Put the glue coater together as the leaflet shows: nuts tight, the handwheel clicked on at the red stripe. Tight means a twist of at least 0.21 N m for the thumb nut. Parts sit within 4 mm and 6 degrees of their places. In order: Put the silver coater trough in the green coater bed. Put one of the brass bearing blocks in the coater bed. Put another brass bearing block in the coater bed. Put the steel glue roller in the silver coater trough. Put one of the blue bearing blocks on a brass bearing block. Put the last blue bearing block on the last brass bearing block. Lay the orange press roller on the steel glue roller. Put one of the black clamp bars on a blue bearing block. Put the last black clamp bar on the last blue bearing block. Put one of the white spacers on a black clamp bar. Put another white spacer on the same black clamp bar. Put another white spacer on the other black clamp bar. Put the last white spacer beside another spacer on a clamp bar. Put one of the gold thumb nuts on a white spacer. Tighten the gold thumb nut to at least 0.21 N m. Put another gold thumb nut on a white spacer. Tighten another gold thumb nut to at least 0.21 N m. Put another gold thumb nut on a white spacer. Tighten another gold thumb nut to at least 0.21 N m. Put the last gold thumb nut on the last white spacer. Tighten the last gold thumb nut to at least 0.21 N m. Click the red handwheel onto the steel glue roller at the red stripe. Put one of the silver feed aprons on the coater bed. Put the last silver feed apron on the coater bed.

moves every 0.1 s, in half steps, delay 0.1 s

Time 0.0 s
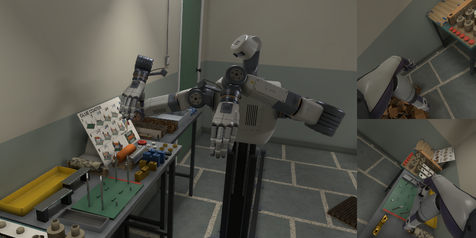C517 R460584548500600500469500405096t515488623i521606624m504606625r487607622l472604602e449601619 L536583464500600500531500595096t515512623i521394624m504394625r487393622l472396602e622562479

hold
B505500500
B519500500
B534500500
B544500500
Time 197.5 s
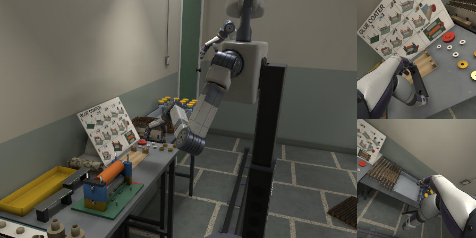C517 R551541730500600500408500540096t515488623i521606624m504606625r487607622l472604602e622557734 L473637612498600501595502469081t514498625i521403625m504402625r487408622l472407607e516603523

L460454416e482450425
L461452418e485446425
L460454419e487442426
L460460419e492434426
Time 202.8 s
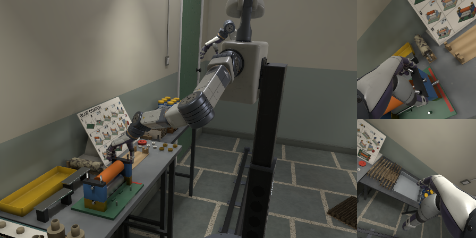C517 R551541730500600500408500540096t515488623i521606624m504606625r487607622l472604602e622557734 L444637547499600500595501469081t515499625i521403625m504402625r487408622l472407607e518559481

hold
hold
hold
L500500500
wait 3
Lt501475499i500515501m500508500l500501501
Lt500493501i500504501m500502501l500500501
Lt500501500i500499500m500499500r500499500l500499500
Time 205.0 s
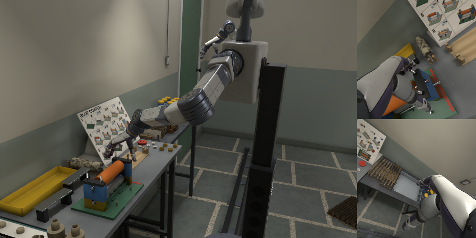C517 R551541730500600500408500540096t515488623i521606624m504606625r487607622l472604602e622557734 L443632547498600500595502469096t515512623i521394624m504393625r487393622l472395602e517554480

L504448527
L508454551l500501501
L510474576
L513492593
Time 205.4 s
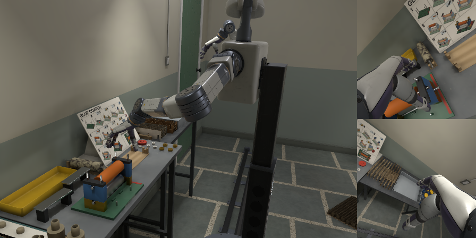C517 R551541730500600500408500540096t515488623i521606624m504606625r487607622l472604602e622557734 L445623557498600500595502469096t515512623i521394624m504393625r487393622l472396603e515558482

L513502602l500499500
L510506602
L510510605
L509512606
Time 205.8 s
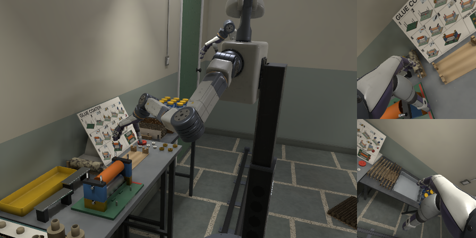C517 R551541730500600500408500540096t515488623i521606624m504606625r487607622l472604602e622557734 L447624578499600500595501469096t515512623i521394624m504393625r487393622l472397603e511580497

L507514605
L504518602
L502520602
L503522603e476540596
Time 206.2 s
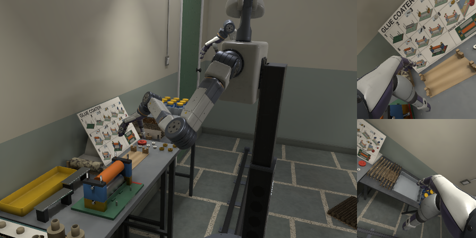C517 R551541730500600500408500540096t515488623i521606624m504606625r487607622l472604602e622557734 L448628601499600500595501469096t515512623i521394624m504393625r487393622l472397603e506594517

L506520600
L506520600
L506518600
L505518596
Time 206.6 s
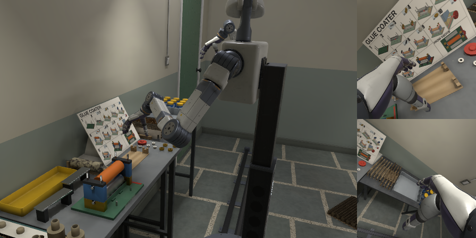C517 R551541730500600500408500540096t515488623i521606624m504606625r487607622l472604602e622557734 L450632622499600500595501469096t515512623i521394624m504393625r487393622l472397603e502600537

L502518599
L500522600e492504592
L500530600e493500590
L500542592e500498583
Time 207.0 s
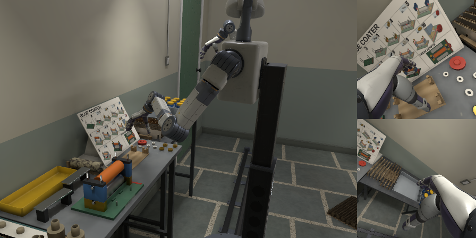C517 R551541730500600500408500540096t515488623i521606624m504606625r487607622l472604602e622557734 L450637643499600500595501469096t515512623i521394624m504393625r487393622l472397603e501602557

L498554572
L497560548
L495558527
L498552513
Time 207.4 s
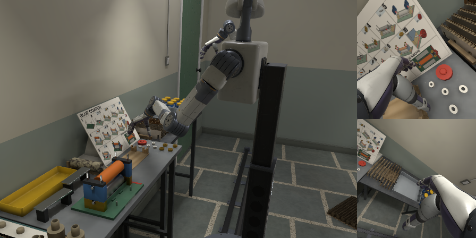C517 R551541731500600500408500540096t515488623i521606624m504606625r487607622l472604602e622557734 L449649655499600500595501469096t515512623i521394624m504393625r487393622l472397603e503601569

L499540504
L497528500
L497512500
hold
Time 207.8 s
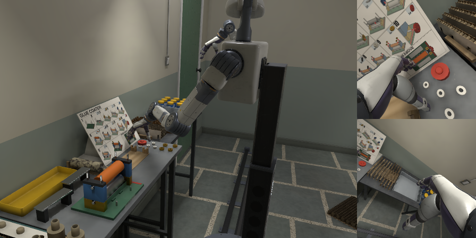C517 R551541730500600500408500540096t515488623i521606624m504606625r487607622l472604602e622557734 L449655655499600500595501469096t515512623i521394624m504393625r487393622l472397603e504602570

L500500500
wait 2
Li501500500r500503500
Li502500500m501500500r500523500l500508504
Li502500500m502500500r501553485l503538504
Li502500500m502500500r503560455l507561482
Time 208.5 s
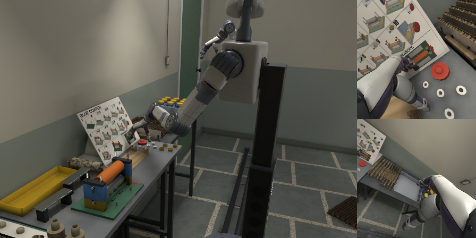C517 R551541730500600500408500540096t515488623i521606624m504606625r487607622l472604602e622557734 L449655655498600500595502469096t515512623i522394624m504393625r487409623l472403606e504602570

Lr503538447l506551456
Lr502512463l503523456
hold
Lr500500496l500499492
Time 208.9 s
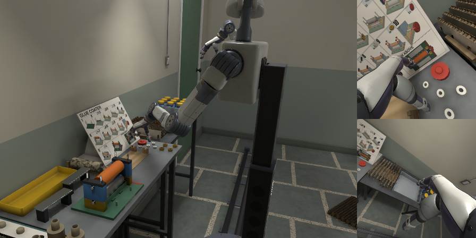C517 R551541730500600500408500540096t515488623i521606624m504606625r487607622l472604602e622557734 L449655655498600500595502469096t515512623i524394624m506393625r490460569l479462565e504602570

L500502500t500494502i500510502m501508500l500499496
L500508500t500488502i500516502m501512500
L501514501i500514501m500511500
L501520501t500489500i500510500m500512500
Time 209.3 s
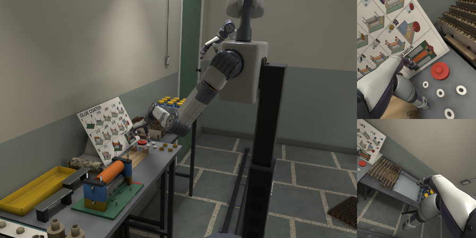C517 R551541730500600500408500540096t515488623i521606624m504606625r487607622l472604602e622557734 L449656655498600500595502469084t515504625i524407626m507403625r490460566l478461560e504602570

L501526499t500492499i500509499m500512500
L501528499t500492500i500510500m500512500
L501526499t500490500i500511500m500512500
L501522499t500489500i500505500m500511500
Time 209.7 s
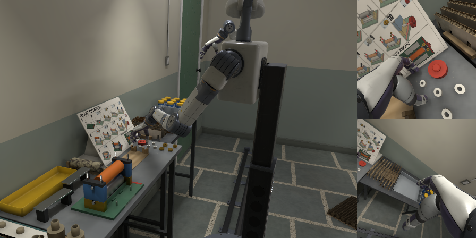C517 R551541730500600500408500540096t515488623i521606624m504606625r487607622l472604602e622557734 L449661656498600500595502469060t515493625i524419626m506417626r490460566l478461560e506603571

L501518499t500491500i500505500m500505500
L503510500t500501500i500502500
Lt500493499i500508499m500505499r500500499l501500499
L500500500t500496500i500502500m500502500r499500500l501500500
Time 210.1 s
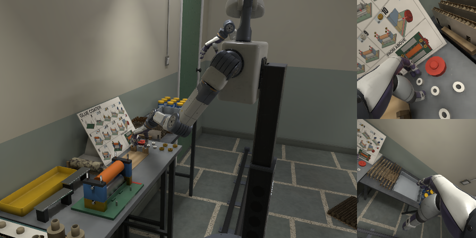C517 R551541730500600500408500540096t515488623i521606624m504606625r487607622l472604602e622557734 L449664655499600500595502469045t515485625i523425626m506424626r490460566l478461559e506603571

Lt500495500r499500500
Lt500491499i500503500m500504499r500500499l500500499
L500504500t500499500i500499500m500500499r501500500l500500501
L500506500m500499500
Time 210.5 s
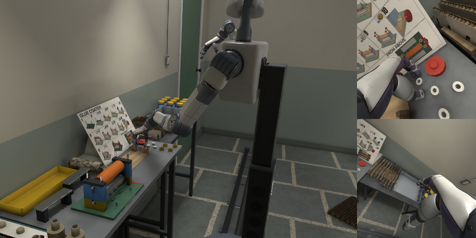C517 R551541730500600500408500540096t515488623i521606624m504606625r487607622l472604602e622557734 L449664655498600500595502469032t515476624i524429625m506429625r490460566l479461559e506603571

L500508500r500500501l500500501
L500506500
L500506500
L501504501
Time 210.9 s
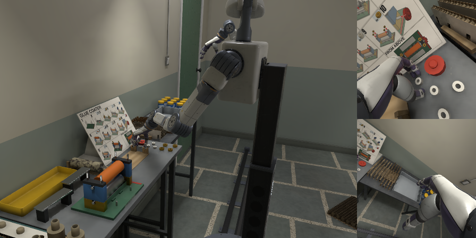C517 R551541730500600500408500540096t515488623i521606624m504606625r487607622l472604602e622557734 L449666655498600500595502469037t515479625i524427626m506427625r490460566l478461560e507603572

hold
L500500500
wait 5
Lt500488500i500511500m500510500
Lt500487500i500512500m500512500
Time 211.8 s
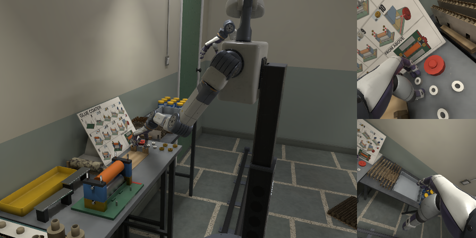C517 R551541730500600500408500540096t515488623i521606624m504606625r487607622l472604602e622557734 L449666655498600500595502469037t515479625i524427626m506427625r490460566l478461560e507603572

Lt500488500i500512500m500512500
Lt500495498i500503499m500502499r500500499
Lt501489496i499505498m500504498r500500497l501500498
Lt502482494i499508497m499507497l501500497
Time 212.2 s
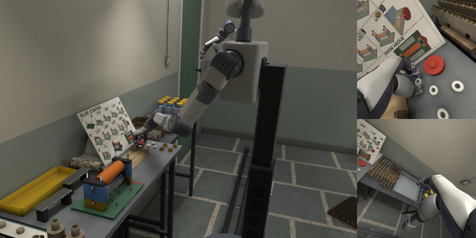C517 R551541730500600500408500540096t515488623i521606624m504606625r487607622l472604602e622557734 L449666655498600500595502469014t515468624i524438625m506438625r490460566l478461560e507603572

Lt502482494i498510497m499509497r500500497
Lm500509496r500500497l501500497
Lt501485495m500510496r500500497
Lr500500497l501500498
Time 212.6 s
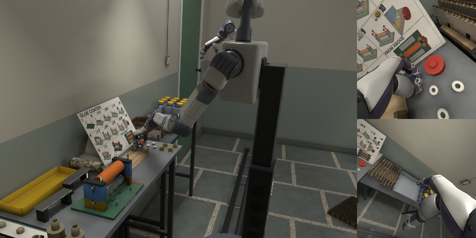C517 R551541730500600500408500540096t515488623i521606624m504606625r487607622l472604602e622557734 L449666655498600500595502469009t516464623i523441625m506438625r490460562l479461556e507603572

Lt500484494r500500497l500500498
hold
Lr500499497l500500498
hold
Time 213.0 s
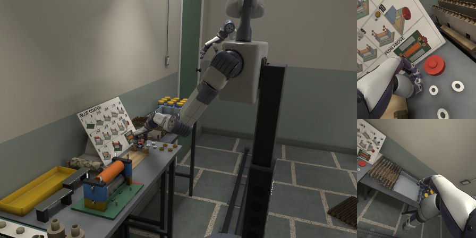C517 R551541730500600500408500540096t515488623i521606624m504606625r487607622l472604602e622557734 L449666655498600500595502469009t516464624i523441625m506439625r490460559l479461554e507603572

hold
Lt500486495i499507498m500508497r499499499l500499499
L500498500t500489496i500505498m500506497
L500494500t499491497i500504499r499499499l500499499
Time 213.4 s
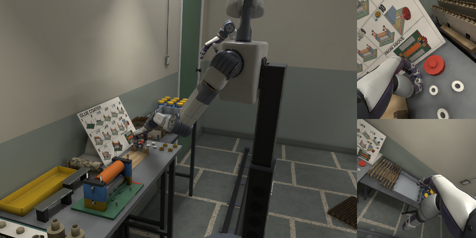C517 R551541730500600500408500540096t515488623i521606624m504606625r487607622l472604602e622557734 L449666655498600500595502469009t515464624i523441625m506439625r490459557l479460552e507603572

L499490501t499492498m500505498r500498499l500499499
L499486501t499493498i499503499m500506498l500499499
L499480499t499496499i499501500m500504499
L499476499l500499500
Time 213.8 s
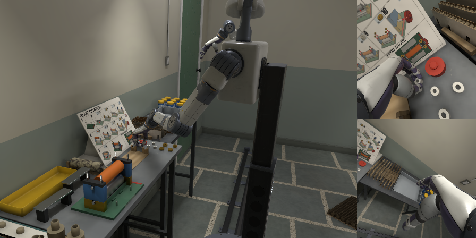C517 R551541730500600500408500540096t515488623i521606624m504606625r487607622l472604602e622557734 L449663655498600501595502469010t515465624i524441625m506438625r490457556l478459551e506603571

L500476500t499496499r500500501
L500484500l501500501
Lr500501502
Lt500496499i500501500l501501501
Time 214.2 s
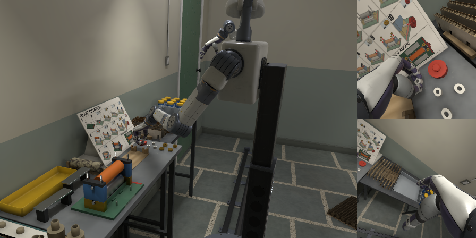C517 R551541730500600500408500540096t515488623i521606624m504606625r487607622l472604602e622557734 L449659655498600501595502469011t514466624i523441625m506438625r490457557l478459552e506603571

L500500500
L500498500
L501486499
L500472494500498500500
